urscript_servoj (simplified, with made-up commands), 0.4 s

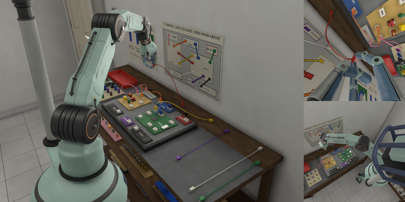R joints -40 43 62 -10 54 -71, 557 440 237, 30 13 -95, -43 90 -1, 25, tips 0 29 102, 15 3 147, -16 5 150. Torso joints 320. Base. Camera -134 -715 758, 43 76 -49, 84 -53 -8
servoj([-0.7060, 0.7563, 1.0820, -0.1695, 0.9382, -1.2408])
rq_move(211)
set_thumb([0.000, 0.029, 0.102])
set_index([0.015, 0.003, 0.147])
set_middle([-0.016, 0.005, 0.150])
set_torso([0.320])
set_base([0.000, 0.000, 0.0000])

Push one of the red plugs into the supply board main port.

servoj([-0.8882, 0.7411, 1.3587, -0.8362, 0.8341, -0.9343])
rq_move(237)
set_thumb([0.000, 0.028, 0.101])
set_index([0.003, 0.002, 0.143])
set_middle([-0.003, 0.004, 0.145])
